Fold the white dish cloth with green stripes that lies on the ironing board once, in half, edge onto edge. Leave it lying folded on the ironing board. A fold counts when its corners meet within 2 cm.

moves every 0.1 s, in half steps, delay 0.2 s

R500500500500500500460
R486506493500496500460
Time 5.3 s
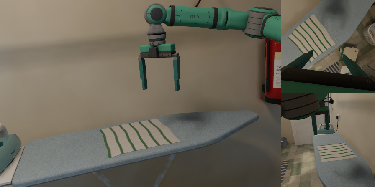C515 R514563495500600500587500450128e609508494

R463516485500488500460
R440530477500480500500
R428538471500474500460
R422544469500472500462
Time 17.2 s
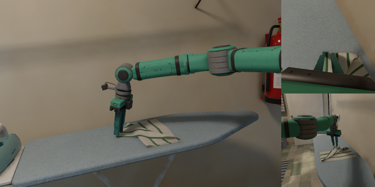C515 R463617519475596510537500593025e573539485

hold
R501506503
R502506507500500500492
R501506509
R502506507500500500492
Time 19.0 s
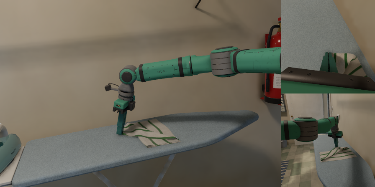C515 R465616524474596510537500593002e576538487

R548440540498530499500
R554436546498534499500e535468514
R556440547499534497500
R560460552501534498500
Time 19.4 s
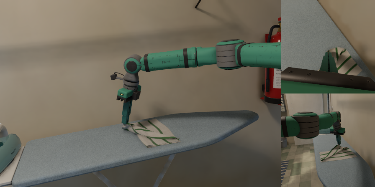C515 R474604531477596514554500584002e584531490

R565488556501534498500
R566522554498534499500
R561544551498534499500
R557556549501534498500
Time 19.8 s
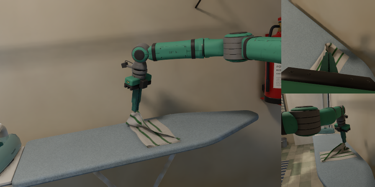C515 R488598543482596519574500567002e591528492

R557558549501532498500
R551552543500526500500
R543542536500520500500
R533532528
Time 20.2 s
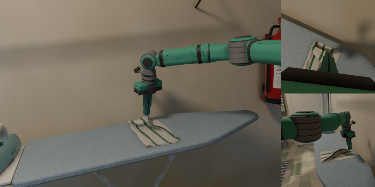C515 R498608552487597522587500550002e594533493

R523522520
R513514511
R503508503500500500522
hold
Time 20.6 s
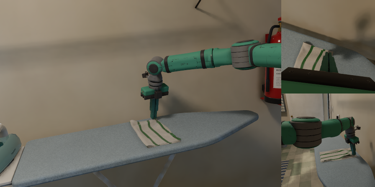C515 R506616559489597523591500542002e597536494

hold
hold
R500500500
R500502506
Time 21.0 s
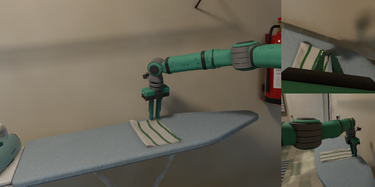C515 R506617559489597523591500542024e597537494

R501504515
R509504516
R523500514
R530498512
R526500509
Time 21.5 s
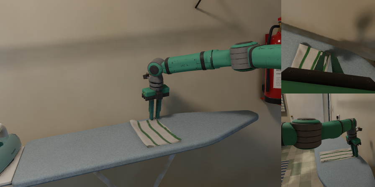C515 R508617562489597523591500542024e597538494

R517504506
R504506501
hold
hold
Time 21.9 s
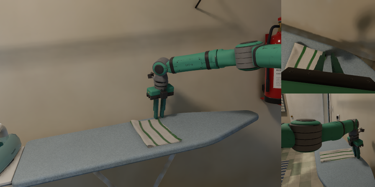C515 R513618564489597523591500542024e601538494

R502488494500502500536
R504472489
R510456484
R519446477496502499500
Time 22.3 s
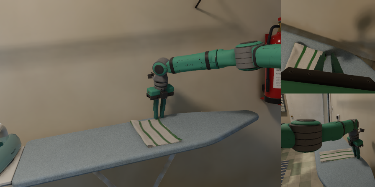C515 R513616563489597523591500541044e602536495

R526436462491504497500
R534434450487506495500e535468504
R539438442485508495500
R546448435485510495500
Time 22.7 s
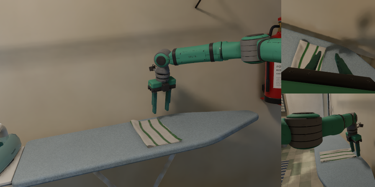C515 R516606558491597521592500540060e607530496

R549456430485510495500
R548464423483508494500
R552474429483508494500
R551480433485508495500
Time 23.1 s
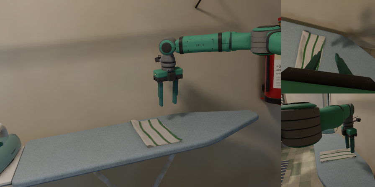C515 R526593542495599511594501533060e620523496

R546484446487506495500
R535490459489504496500
R520498477
R505502491496502499500
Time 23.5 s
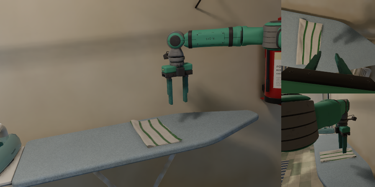C515 R537589529499600502596500528060e630521496

hold
R497502497
R499500497
hold
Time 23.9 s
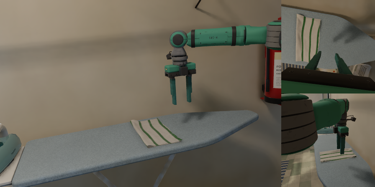C515 R538589528500600500596500527060e630521496

hold
R500500500
hold
hold
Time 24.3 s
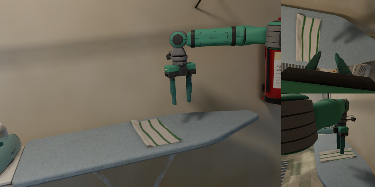C515 R538589527500600500596500527060e630521496

hold
hold
hold
hold
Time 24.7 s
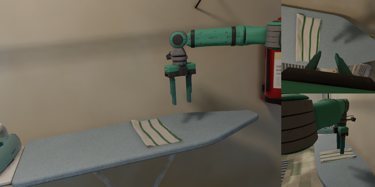C515 R538589527500600500596500527060e630521496

hold
hold
hold
hold
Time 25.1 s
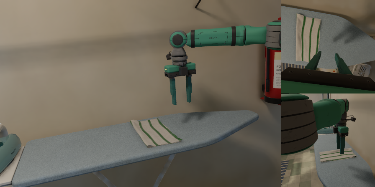C515 R538589527500600500596500527060e630521496

done
